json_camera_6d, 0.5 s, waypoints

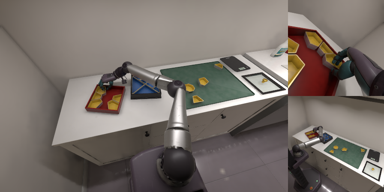R -285 -56 834, -38 62 69, -89 -5 -45, 15, tips 14 32 124, 24 61 125, 7 62 125, -10 40 59, -22 40 53. Base. Camera 651, 0 -63 -77
{"arm": {"position": [-0.285, -0.056, 0.834], "rotation": [0.242, 0.786, -0.569, -0.893, -0.049, -0.448], "gripper": 0.015, "thumb": [0.014, 0.032, 0.124], "index": [0.024, 0.061, 0.125], "middle": [0.007, 0.062, 0.125], "ring": [-0.010, 0.040, 0.059], "little": [-0.022, 0.040, 0.053]}, "base": [0.000, 0.000, 0.000]}

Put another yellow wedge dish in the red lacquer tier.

{"arm": {"position": [-0.260, -0.093, 0.807], "rotation": [0.065, 0.803, -0.593, -0.936, -0.156, -0.315], "gripper": 0.014, "thumb": [0.015, 0.032, 0.124], "index": [0.024, 0.062, 0.125], "middle": [0.007, 0.061, 0.125], "ring": [-0.010, 0.041, 0.063], "little": [-0.021, 0.039, 0.059]}, "base": [0.000, 0.000, 0.000]}
